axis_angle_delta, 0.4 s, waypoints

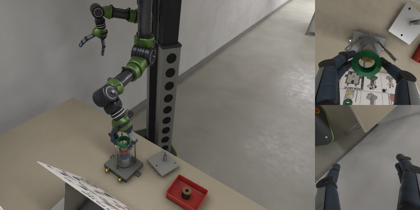R 270 -220 272, 52 0 -85, 85 0 52, 126, tips 0 -75 146, 12 74 147, -12 74 147. L 281 522 146, 0 0 -100, -63 78 0, 49, tips 0 33 145, 12 -34 147, -12 -33 147. Base. Camera 442 1222 882, -33 -73 -59, -92 38 4

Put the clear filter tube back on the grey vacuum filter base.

right position: 0.1 0.1 0.0; index: 0.0 0.0 0.0; middle: 0.0 0.0 0.0
left position: -0.1 0.0 -0.7; rotation: 0.69 -0.54 -0.48 0.1; gripper: 3.5; thumb: 0.0 -1.2 -0.2; index: 0.0 1.1 -0.2; middle: 0.0 1.1 -0.2
base: 0.0 0.0 0.0
